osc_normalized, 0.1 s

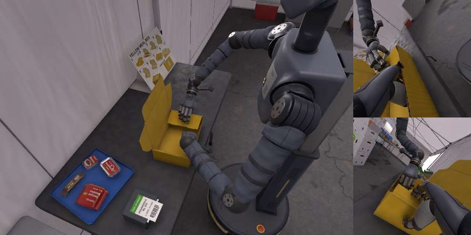R 441 -99 827, 3 43 -90, 5 90 43, 65, tips 15 9 124, 21 89 125, 4 90 125, -13 84 121, -28 85 110. L 407 51 778, 20 -6 -98, 6 100 -5, 16, tips 15 -32 124, 21 -63 125, 4 -63 126, -13 -63 121, -28 -65 109. Base. Camera 272 733 1759, 19 -65 -73, -97 -25 -3

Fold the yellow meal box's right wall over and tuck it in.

[-0.013, 0.000, -0.017, -0.049, 0.003, 0.001, 0.03, 0.004, 0.018, 0.000, -0.001, -0.008, -0.002, 0.000, -0.013, 0.000, 0.000, 0.000, 0.000, 0.001, -0.018, 0.000, 0.000, 0.000, 0.000, 0.000, 0.000, 0.000, 0.55, 0.000, 0.000, 0.000, 0.002, 0.001, 0.006, 0.000, 0.000, 0.000, 0.000, 0.000, 0.000, 0.000, 0.000, 0.000, 0.000, 0.000, 0.000]
